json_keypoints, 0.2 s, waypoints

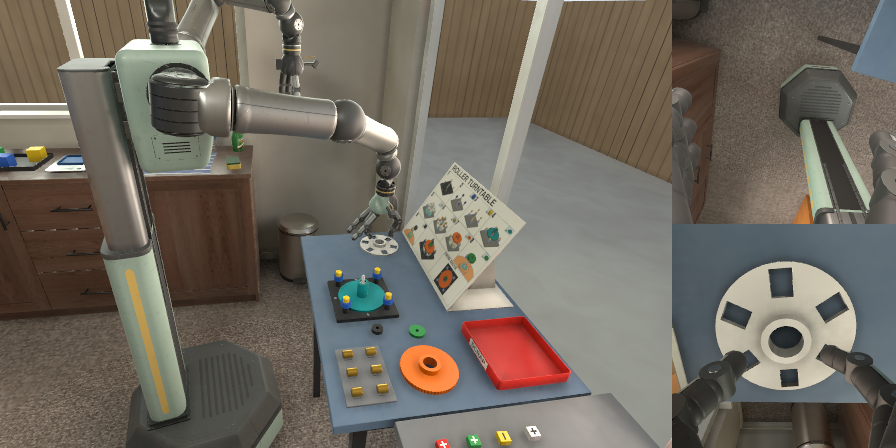R 629 -69 47, -1 0 -100, -100 8 1, 55, tips 0 -37 144, 23 100 131, 0 35 146, -23 103 129. L 421 271 415, 0 0 -100, 0 -100 0, 126, tips 0 76 145, 23 -74 147, 0 -74 147, -23 -74 147. Base. Camera 91 -1064 696, 31 82 -48, 94 -34 4
{"right": {"points": [630.0, -69.2, 167.2, 666.6, -72.5, 47.0, 592.0, -66.4, 47.4], "thumb": [0.0, -37.2, 144.4], "index": [23.0, 100.3, 131.2], "middle": [0.0, 35.4, 146.3], "ring": [-23.0, 103.0, 128.7]}, "left": {"points": [420.9, 270.6, 534.9, 420.6, 197.5, 415.0, 420.5, 343.6, 414.9], "thumb": [0.0, 75.7, 144.9], "index": [23.0, -74.0, 146.6], "middle": [0.0, -74.0, 146.6], "ring": [-23.0, -74.0, 146.6]}, "base": [0.0, 0.0, 0.000]}

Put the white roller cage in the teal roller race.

{"right": {"points": [626.4, -71.5, 154.2, 663.6, -74.9, 34.0, 587.9, -68.7, 34.4], "thumb": [0.0, -37.6, 144.4], "index": [23.0, 103.7, 127.9], "middle": [0.0, 35.5, 146.3], "ring": [-23.0, 102.9, 128.8]}, "left": {"points": [420.7, 270.6, 534.9, 420.6, 197.6, 414.9, 420.5, 343.7, 415.0]}, "base": [-0.2, 0.1, 0.000]}
